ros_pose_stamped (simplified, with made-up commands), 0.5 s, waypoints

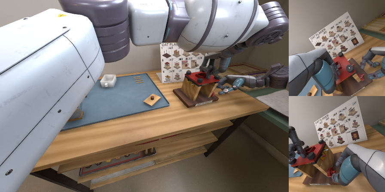R 696 -510 60, -13 82 -56, 99 9 -11, 16, tips 21 33 153, 23 83 154, 9 55 92. L 691 -395 164, 1 -1 -100, -99 -12 0, 0, tips 30 -55 100, 26 -58 153, 8 -54 93. Camera 263 -9 400, 78 -8 -62, -11 -99 0
right_pose: {position: {x: 0.6963, y: -0.5095, z: 0.0603}, orientation: {x: -0.614, y: -0.633, z: -0.281, w: 0.377}}
right_gripper: {position: 0.0158}
right_thumb: {thumb_x: 0.0213, thumb_y: 0.0328, thumb_z: 0.1528}
right_index: {index_x: 0.0227, index_y: 0.0834, index_z: 0.1545}
right_middle: {middle_x: 0.0088, middle_y: 0.0546, middle_z: 0.0925}
left_pose: {position: {x: 0.6908, y: -0.3955, z: 0.1635}, orientation: {x: 0.749, y: -0.662, z: 0.004, w: 0.001}}
left_gripper: {position: 0.0000}
left_thumb: {thumb_x: 0.0298, thumb_y: -0.0547, thumb_z: 0.0997}
left_index: {index_x: 0.0260, index_y: -0.0583, index_z: 0.1532}
left_middle: {middle_x: 0.0082, middle_y: -0.0541, middle_z: 0.0930}

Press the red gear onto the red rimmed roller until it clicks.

right_pose: {position: {x: 0.6936, y: -0.5037, z: 0.0669}, orientation: {x: -0.629, y: -0.669, z: -0.248, w: 0.310}}
right_gripper: {position: 0.0263}
right_thumb: {thumb_x: 0.0212, thumb_y: 0.0259, thumb_z: 0.1528}
right_index: {index_x: 0.0219, index_y: 0.0903, index_z: 0.1545}
right_middle: {middle_x: 0.0087, middle_y: 0.0545, middle_z: 0.0918}
left_pose: {position: {x: 0.6910, y: -0.3954, z: 0.1635}, orientation: {x: 0.749, y: -0.662, z: 0.004, w: 0.001}}
left_thumb: {thumb_x: 0.0299, thumb_y: -0.0550, thumb_z: 0.0996}
left_index: {index_x: 0.0253, index_y: -0.0592, index_z: 0.1535}
left_middle: {middle_x: 0.0088, middle_y: -0.0543, middle_z: 0.0934}
